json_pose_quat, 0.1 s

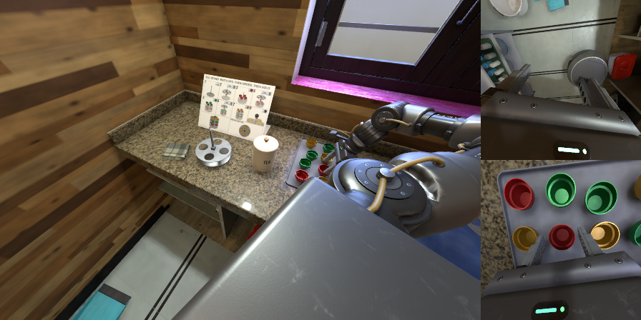R 188 -654 63, 29 17 -94, 49 -87 0, 64. L 337 459 241, 0 0 -100, 0 -100 0, 110. Base. Head -43 47. Camera 108 -54 599, 50 -47 -73, -68 -73 0
{"right": {"position": [0.188, -0.654, 0.063], "rotation": [0.044, -0.953, -0.250, -0.166], "gripper": 0.064}, "left": {"position": [0.337, 0.459, 0.241], "rotation": [0.000, 1.000, 0.000, 0.000], "gripper": 0.110}, "base": [0.000, 0.000, 0.000], "head": [-0.752, 0.819]}

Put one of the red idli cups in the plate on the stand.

{"right": {"position": [0.185, -0.654, 0.050]}, "head": [-0.750, 0.820]}
